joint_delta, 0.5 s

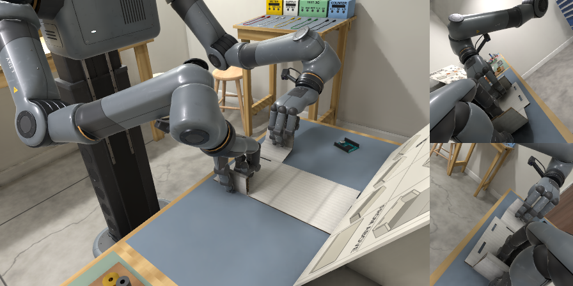R joints 28 17 -19 91 59 -91 -57, 552 -75 18, 0 0 -100, -2 100 0, 19, tips 16 26 124, 25 61 124, 6 63 124, -13 40 66. L joints 22 18 -8 89 78 -87 -67, 550 89 27, 1 -38 -93, -2 93 -38, 0, tips 16 -32 123, 23 -46 122, 6 -46 121, -13 -41 59. Torso joints 690. Base. Camera 884 -459 418, -60 61 -52, 74 66 -8

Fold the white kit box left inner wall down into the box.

R501499496492497503498501t500502500i500504501m500502501r500500499 L546517391546341474625500t503474490i500505498m500508496r500499499 B500500500
